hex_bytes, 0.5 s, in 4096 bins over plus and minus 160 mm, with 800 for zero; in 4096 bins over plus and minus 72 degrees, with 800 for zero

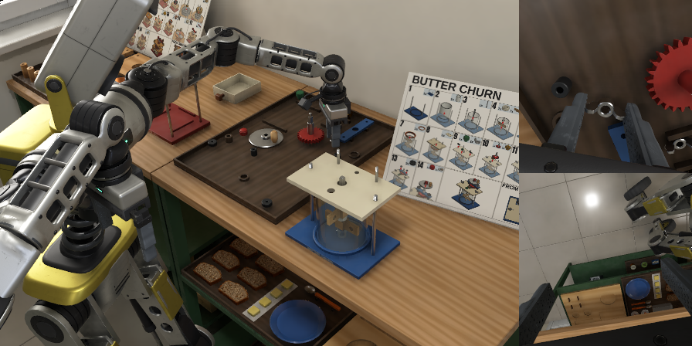R -259 638 747, 0 100 0, -71 0 70, 110. L 136 920 1440, 0 100 0, -19 0 98, 39. Base. Camera 970, -4 58 81, 100 7 0

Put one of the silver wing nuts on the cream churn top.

80080080080080080000088D72343B8017FF754B3B800800800
